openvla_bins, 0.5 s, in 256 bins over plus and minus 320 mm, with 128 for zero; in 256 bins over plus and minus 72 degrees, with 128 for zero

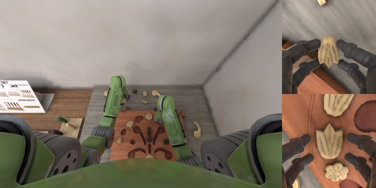R 136 174 791, 1 50 87, -36 81 -46, 53, tips 18 -34 146, 18 34 146, -18 34 146, -18 -34 146. L -139 51 858, 0 48 88, 67 -65 36, 21, tips 19 17 146, 18 -20 146, -18 -22 146, -18 22 146. Base. Head 0 60. Camera 843, 0 -49 -87

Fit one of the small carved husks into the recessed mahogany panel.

120 118 134 128 128 129 107 128 128 128 128 128 128 128 128 128 128 128 128 131 173 100 121 165 194 13 128 128 128 128 128 128 128 128 128 128 127 128 128 128 128 128 128
